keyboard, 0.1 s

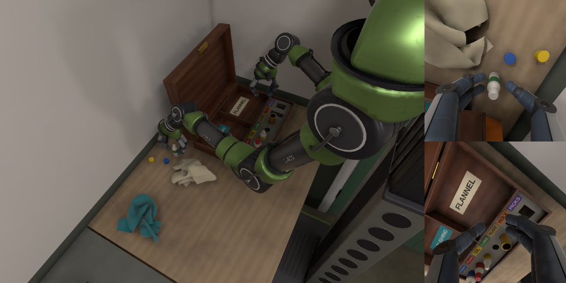R 183 863 923, 1 100 0, 98 0 18, 34, tips 0 -26 145, 12 25 146, -12 25 147. L -184 940 697, 0 100 0, -97 0 25, 33, tips 0 26 146, 12 -24 147, -12 -25 147. Base. Camera 983, -3 79 61, 100 3 0

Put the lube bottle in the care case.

L> x2 thumb 0 -2 0 index 0 2 0 middle 0 2 0
